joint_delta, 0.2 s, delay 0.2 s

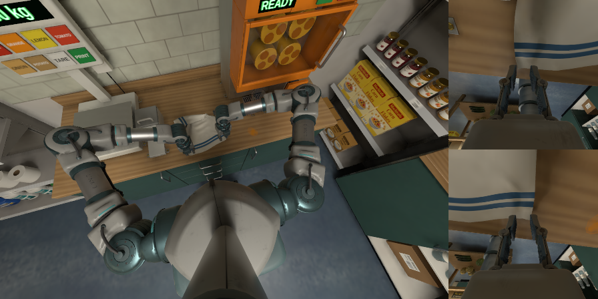R joints 92 34 -109 113 -96 73 -113, 412 -112 39, 0 0 -100, 21 -98 0, 26. L joints 101 29 -119 119 -94 65 -86, 373 89 38, -1 0 -100, 9 -100 0, 26. Torso joints 410. Base. Head -16 69. Camera 52 -16 807, 34 -10 -93, -27 -96 0

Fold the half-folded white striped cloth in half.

R483492477489474473505500 L473492484486470484497500 B500500500
